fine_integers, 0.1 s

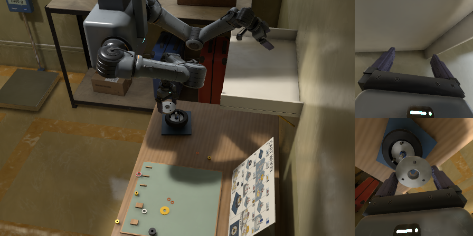R 188 55 125, 0 0 -100, -59 -81 0, 89. L 662 243 462, 59 38 -71, -22 92 31, 94. Base. Camera 529 -1406 1459, -14 71 -69, 98 18 -2
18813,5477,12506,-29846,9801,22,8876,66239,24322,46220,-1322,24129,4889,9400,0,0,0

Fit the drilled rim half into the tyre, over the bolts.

19735,5448,12506,-29848,9787,31,7900,66249,24349,46220,-1318,24129,4895,9400,-4,12,1
